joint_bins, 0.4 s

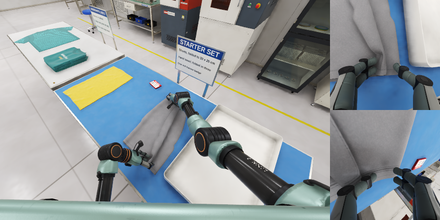R joints 46 -15 32 -6 -39 -40, 752 -43 38, 61 18 -77, 46 71 53, 36, tips 0 -27 146, 12 26 147, -12 26 147. L joints -22 -6 122 28 -94 51, 324 90 35, 11 -55 -83, -66 -66 35, 36, tips 0 27 146, 12 -26 147, -12 -26 147. Torso joints 759. Base. Head 1 51. Camera 129 2 714, 62 1 -78, 2 -100 0

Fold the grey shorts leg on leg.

122 128 139 129 124 125 72 128 128 128 128 128 128 128 128 128 129 130 127 131 129 129 62 128 124 127 128 131 128 128 132 127 128 128 128 128 128 128
